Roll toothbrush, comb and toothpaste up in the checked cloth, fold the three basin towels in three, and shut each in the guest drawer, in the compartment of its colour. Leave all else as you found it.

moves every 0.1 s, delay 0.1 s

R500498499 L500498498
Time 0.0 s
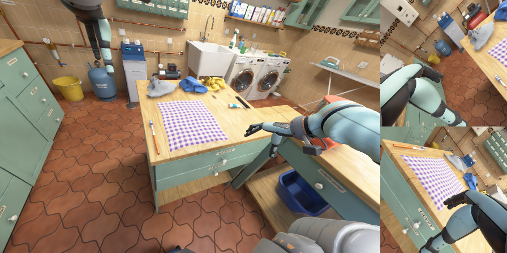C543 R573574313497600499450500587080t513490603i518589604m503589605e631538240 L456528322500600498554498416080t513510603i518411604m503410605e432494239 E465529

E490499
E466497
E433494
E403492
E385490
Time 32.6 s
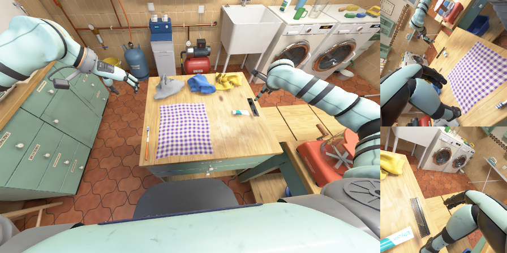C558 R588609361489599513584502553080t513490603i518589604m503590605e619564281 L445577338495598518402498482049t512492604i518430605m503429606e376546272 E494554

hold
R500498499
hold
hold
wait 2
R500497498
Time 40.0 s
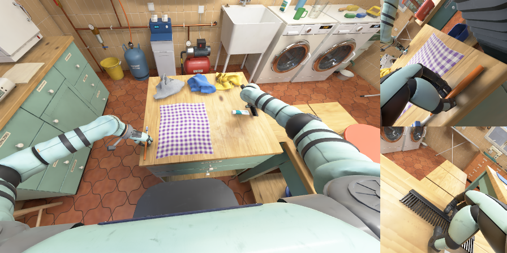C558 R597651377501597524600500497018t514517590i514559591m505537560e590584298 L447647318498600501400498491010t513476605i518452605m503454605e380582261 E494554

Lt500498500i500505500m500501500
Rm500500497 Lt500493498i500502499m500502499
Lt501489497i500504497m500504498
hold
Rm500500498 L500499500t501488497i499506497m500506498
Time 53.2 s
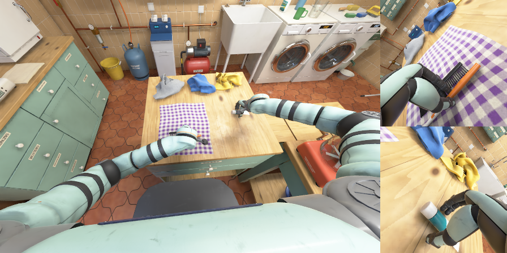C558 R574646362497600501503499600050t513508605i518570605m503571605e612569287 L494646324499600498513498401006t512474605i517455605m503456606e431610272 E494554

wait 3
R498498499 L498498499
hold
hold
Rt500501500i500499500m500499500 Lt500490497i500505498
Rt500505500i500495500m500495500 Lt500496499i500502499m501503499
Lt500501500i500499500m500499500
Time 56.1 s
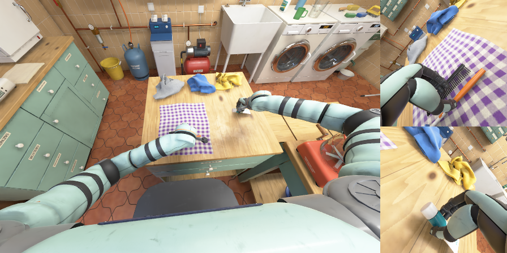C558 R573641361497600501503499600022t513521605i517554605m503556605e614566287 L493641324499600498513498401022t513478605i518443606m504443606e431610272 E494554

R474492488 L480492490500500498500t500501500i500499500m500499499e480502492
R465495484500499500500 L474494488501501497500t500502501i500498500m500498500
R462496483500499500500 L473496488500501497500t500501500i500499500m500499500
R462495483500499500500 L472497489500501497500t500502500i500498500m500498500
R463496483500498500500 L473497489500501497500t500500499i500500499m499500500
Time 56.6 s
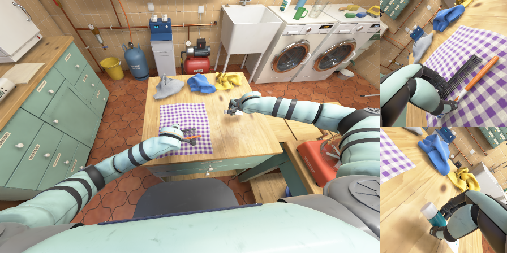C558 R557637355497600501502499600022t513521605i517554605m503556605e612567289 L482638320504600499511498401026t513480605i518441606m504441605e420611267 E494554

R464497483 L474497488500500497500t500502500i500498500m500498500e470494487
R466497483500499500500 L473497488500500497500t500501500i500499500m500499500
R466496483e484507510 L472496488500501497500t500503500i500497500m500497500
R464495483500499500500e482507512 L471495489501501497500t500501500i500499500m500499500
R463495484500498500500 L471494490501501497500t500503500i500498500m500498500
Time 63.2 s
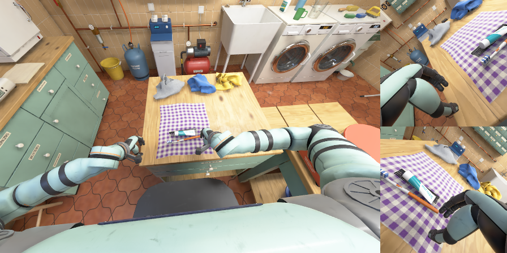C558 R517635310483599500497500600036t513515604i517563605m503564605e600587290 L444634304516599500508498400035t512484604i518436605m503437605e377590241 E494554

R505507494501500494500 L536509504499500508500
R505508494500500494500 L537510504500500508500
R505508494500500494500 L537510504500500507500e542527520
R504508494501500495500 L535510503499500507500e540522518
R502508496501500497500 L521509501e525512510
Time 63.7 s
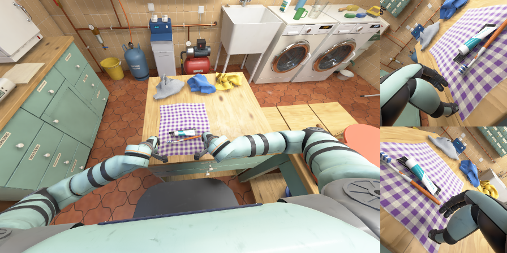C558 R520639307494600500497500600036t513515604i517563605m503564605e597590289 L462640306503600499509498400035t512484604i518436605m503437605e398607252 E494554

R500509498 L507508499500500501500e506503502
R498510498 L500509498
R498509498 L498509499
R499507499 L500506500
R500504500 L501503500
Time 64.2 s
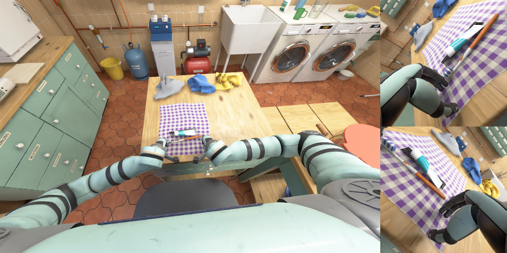C558 R520645306497600501497499600036t513515604i517563605m503564605e596593287 L467646307499600498509498400035t512484604i518436605m503437605e404611254 E494554

R501502500 L501502499
R501502500 L499502499
L499501499
R500500499
hold
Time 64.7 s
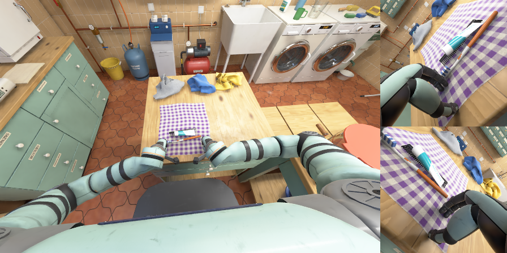C558 R520647306497600501497499600036t513515604i517563605m503564605e596593287 L467647307499600498509498400035t512484604i518436605m504437605e404611254 E494554

hold
R500500500 L500500501t500499500
R500500502t501513498i500492499m500496499 L500500502t501488498i500507499m500504499
R499500502t502526493i500483496m501491498 L499500502t502475493i499515497m500508498
R499501502t504537486i500476492m501487496 L499500502t504464486i499523493m500512496
R499500502t503530486i499479492m500487496 L500499502t504470487i499521493m500512497
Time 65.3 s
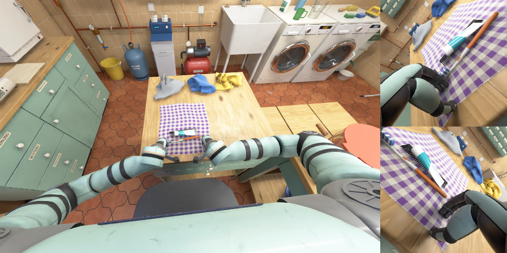C558 R520647307497600501497499600021t513524603i517557604m503560604e596593288 L467647308499600498509498400021t513475603i518442604m504440604e404610254 E494554

R500499501t502518491m500490497e499497504 L500498502t502484493i500513495m500509498
R500498502t502516492i499486495m500493499 L500498501t498517508i501493504m500496504
R500498502t503517492i501485494m500495499 L500499501t499514508i501496503m500498504
R500498502t503517491i501483494m500494499 L500499502i501498502m500499503
R500499503t503519489i500481492m500493498 L499499502t500502502i500502501m500503501
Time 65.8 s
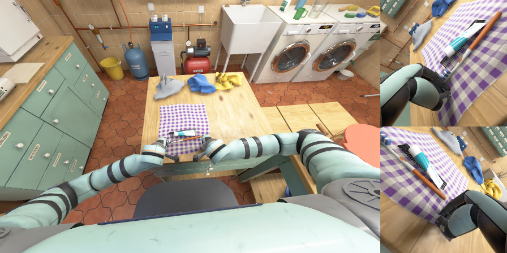C558 R520647308497600501497499600000t514539599i516549603m504549602e596592289 L467647309499600498509498400004t513466602i517449604m504448604e404610255 E494554

R499499503t502519489m500493498 L499500502t500496501m500504501
R499499502t502520489i495482492m501493498 L500500502t500495500i500504500m500505500
Ri497481491 Lt500495500i500505500m500505500
R500499500t504521488i498480490m501492497 Lt500494500i500505500m500505500
Rt505522487i498479489m500491496 Lt500494500i500505500m500505500
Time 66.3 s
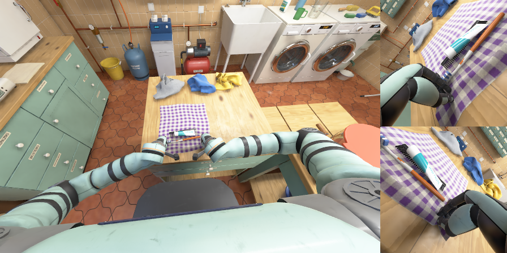C558 R520647310497600501496499600000t513541600i518547604m504546603e595591289 L467647311499600498509498400000t513466605i518453605m504454605e404610256 E494554

Lt500493499i500505500m500506500
Li500506499m500506500
Rm501491496 Li500506498m500501499
Rt504523486i497478489 Lt501484494i499509496m500504497
Lt504470487i498517492m501508495
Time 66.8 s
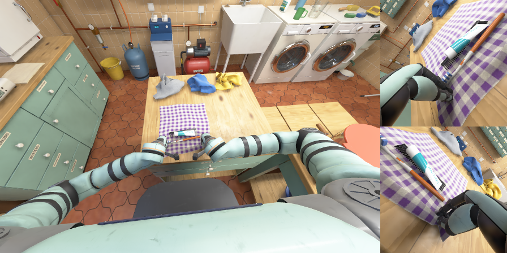C558 R520647310497600501497499600000t513541600i519546604m503545603e595591289 L467647311499600498509498400000t512464606i518457606m503460606e404610256 E494554

Lt507460476i496524486m501512492
Ri497478488m501490495 Li497524486
Rt505524485i497477488 Lm502511493
Lt507469479
Rt505525485
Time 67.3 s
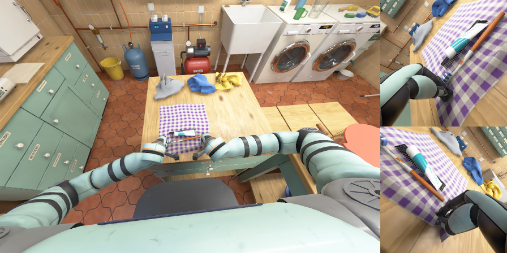C558 R520647310497600501497499600000t513541601i519546605m501544603e595591289 L467647310499600498509498400000t512454602i518459605m504461604e404610256 E494554

Ri497477487 L500499499t507471481
Rt505526484 L500495498t505478487i497517491m501506496
Ri497476487m503490495 L500489496t503492496i498510496m500503499e499498501
L500491495501500500500t501512502i499496500m500492501
L500496495502500500500i501493502m500494502
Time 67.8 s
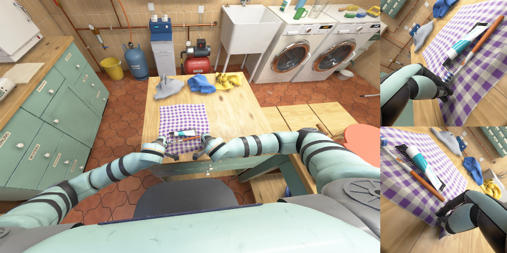C558 R520647310497600501497499600000t512541601i519546605m501544604e595591289 L467645310499600498509498400000t511454602i517458605m503462604e404610256 E494554

L500499495t502513502i501496500m500493501
Rt506526483m503489494 L501499495501500501500m500496502
Ri497476486 L501498495502500501500t501514503i500494500m500491502
L501499495t501518503i500489500m500486502
L500501497501500500500t501523503i501482500m499481502
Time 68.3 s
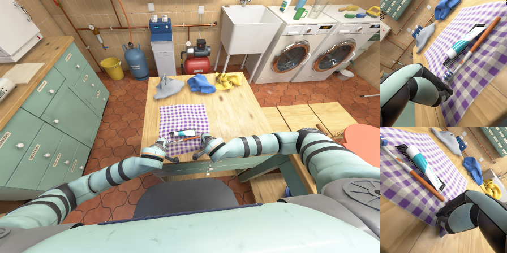C558 R520647310497600501497499600000t514541602i519545605m506545605e595591289 L467645307498600501509501400000t512458601i518458605m503460603e404610254 E494554

L500504499t501525503i501482500m499481502
L500504499i500486500m500487501
L500503499
L500503499
L500503500i500499499
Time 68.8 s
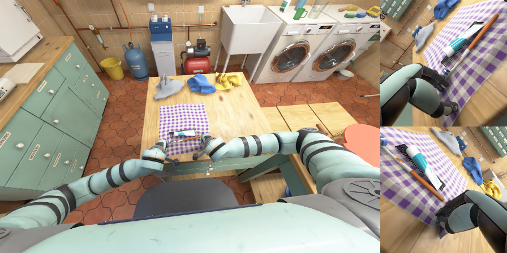C558 R520647310497600501497499600000t514541602i519545605m506545605e595591289 L467647307498600502509502400034t513484604i518438606m503437606e403611253 E494554

L500502500
hold
L499502499
Lt501501501
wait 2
L500502500t500498501i500502501m500503500
L499502501t501495499i499503500m501503499
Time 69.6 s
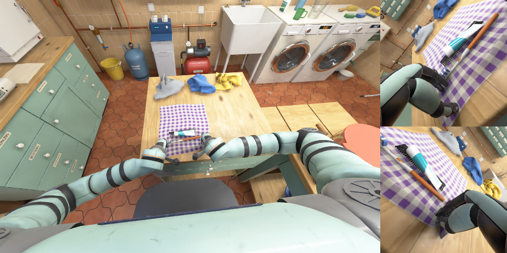C558 R520647310497600501497499600000t514541602i519545605m506545605e595591290 L467647307499600501509501400034t513484604i518437605m503437606e403611254 E494554

L499503501t502482496i499511498m501507498
L499503501t502476494i499514497m500508498
L499503502t503470489i500518494m500510497
L500501502t503473487i500518493m500511496
L500501501t502481490i500515494m500510497
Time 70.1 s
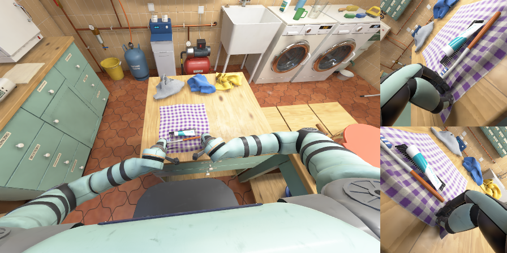C558 R520647310497600501497499600000t514541602i519545605m506545605e595591289 L467648308499600501509502400003t514464600i517450603m504446603e403610254 E494554

L500500501t502483492
Lt502483491i498515494
L500500501t502482490i497516493m500504500
L500500502t502481489i497518492m500504499
L499500503i499519492m501505499
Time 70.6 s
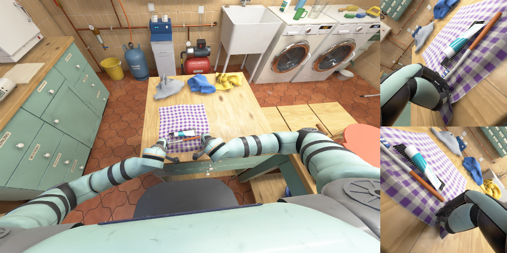C558 R520647310497600501497499600000t514541602i519545605m506545605e595591289 L467648309499600502509502400000t514460599i517451603m503455601e403610254 E494554

L499501502t503480488i500520491m501505499
L500501502t502479488m501505499
Li497520491
Lt503478487m500505498
Li499521490
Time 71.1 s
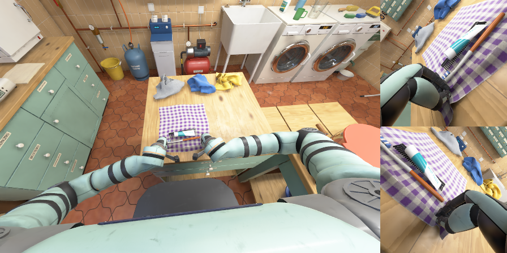C558 R520647310497600501497499600000t514541602i519545605m506545605e595591290 L467648310499600502509502400000t514460600i517452604m504457602e404610255 E494554

Lt503477486i499522489m500506497
hold
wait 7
R500497501 L500498500499500500500
R499494502 L500494501498500500500e500498505
R498493503 L500491502497500500500t503476486
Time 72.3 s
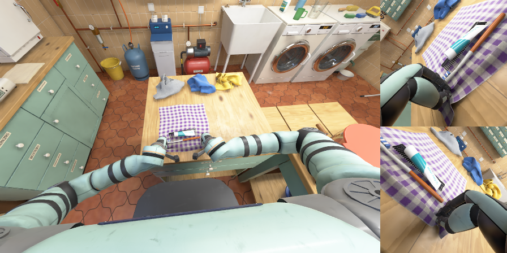C558 R520647311497600501497499600000t514541602i519545605m506545605e595591289 L467647311499600501508501400000t514460600i518452605m504457602e404610255 E494554

R499493502 L500490501497500500500i499523488m500507497
R500491502498500500500 L500490502497500500500
R500489503496500500500 L499489503496500499500t503476485
R500489504496500499500 L500489503496500499500i499524488m501507497
R500489504495500499500 L500489504496500500500i499525488
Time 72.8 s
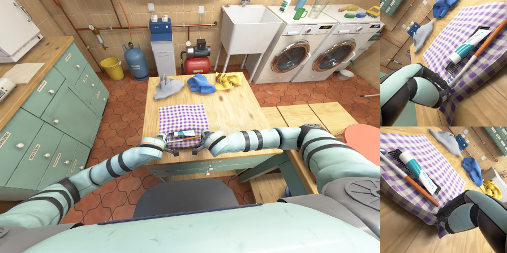C558 R519642313497600497497503600000t514541602i519545605m506545605e595589291 L467642312500600494509494401000t514459601i517451605m503459602e405609258 E494554

R499488506494500500500 L499489507495500500500
R498488509494500500500 L499489509493500499500t504475484
R499489511494500499500 L498488511493500499500i499525487m502507497
R499490511493500499500 L498488512494500500500
R499490512493500499500 L499490512494500500500m501507496
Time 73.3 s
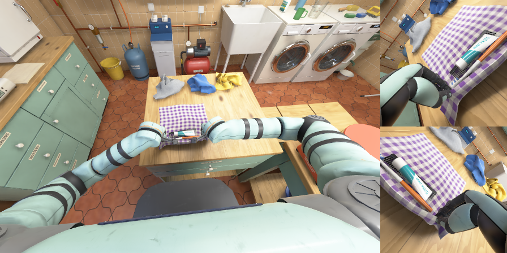C558 R519636317498599486497514599000t514541602i519545605m507545605e595583295 L467637317500599483508483402000t514460601i518451606m505459603e407608263 E494554

R499491513493500499500 L500492512493500499500
R499492514494500500500 L499493513493500499500
R498493513494500500500t503526483 L498493513494500499500
R499495508 L498495508
hold
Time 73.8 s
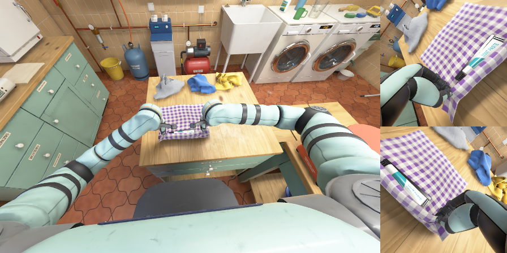C558 R518632324499596473497527596000t515541601i519546606m507545605e592578300 L466633324501596471508471405000t516460601i518452606m506459603e411605270 E494554

hold
R500498498
hold
hold
hold
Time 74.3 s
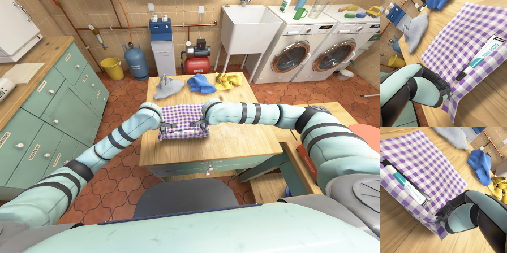C558 R518632324499596473497527596000t515541601i519546606m507544605e592578300 L466633324501596471508471405000t516460601i518452606m506459603e411604271 E494554

R499500499 L499500499
hold
hold
hold
hold
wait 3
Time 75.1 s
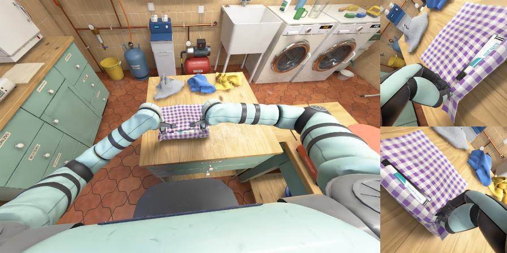C558 R518632324499596473497527596000t515541601i519546606m507544605e592578300 L466634324501596471508471405000t516460601i518452606m506459603e411605271 E494554

hold
R499499505498500499500 L500498504498500500500
R498499510496500499500 L499498508496500500500
R498499511495500500500 L499498510496500500500
R499498510496500500500 L499498510496500499500
R499497509496500500500 L499498509496500499500
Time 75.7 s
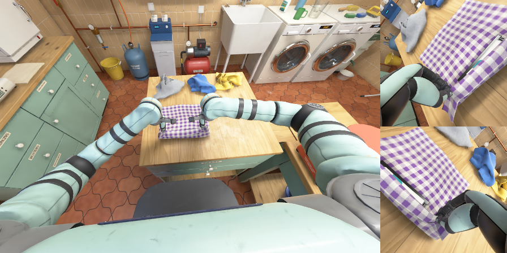C558 R518632329499595467498533595000t515541601i519546606m507544605e590577302 L466633327501594466508466406000t516460601i518452606m506459603e412603274 E494554

R499498509496500500500 L499498509496500499500
R499501511495500499500 L499500511495500500500
R498503513494500499500 L499503513494500500500
R498503514494500500500 L499504515493500499500
R498504514494500500500 L499504515494500499500
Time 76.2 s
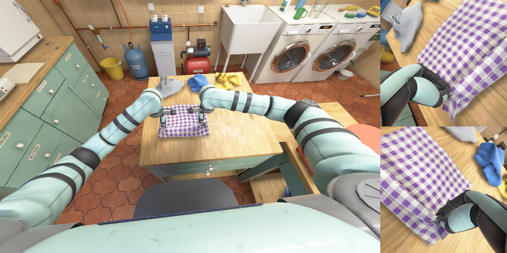C558 R517633335500591458498542591000t515541601i519546606m507544605e586576304 L465635334502590456508455411000t516460601i518452606m506459603e416600279 E494554

R498506512494500499500 L499506512495500499500
R499507509495500499500 L499508510495500499500
R499508508495500499500 L499508509495500500500
R500509509495500500500 L499508508495500500500
R500508507497500500500 L499508506497500500500
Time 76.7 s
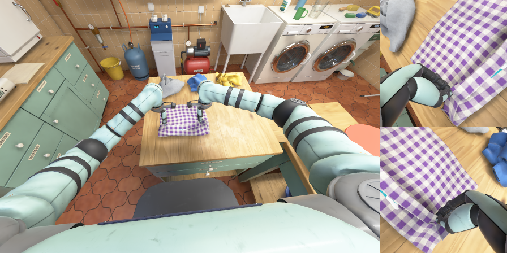C558 R516637342501585447498553585000t515541601i519546606m507544605e579577306 L465639341503584445507445417000t516460601i518452606m506459603e421596285 E494554

R500508504498500500500 L500507503498500500500
R499508503498500500500 L500506501498500499500
R499507502 L499506501
R499503500499500499500 L499503500500500500500
hold
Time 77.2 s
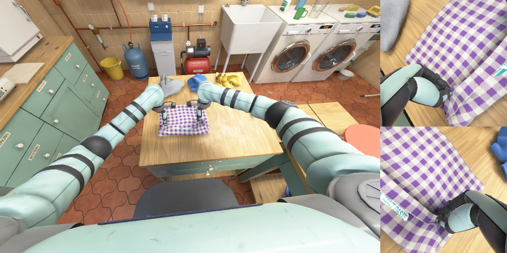C558 R516642344501583444498556583000t515541601i519546606m507544605e574579306 L465644343504581442507441419000t516460601i518452606m506459603e425596286 E494554

hold
hold
hold
hold
hold
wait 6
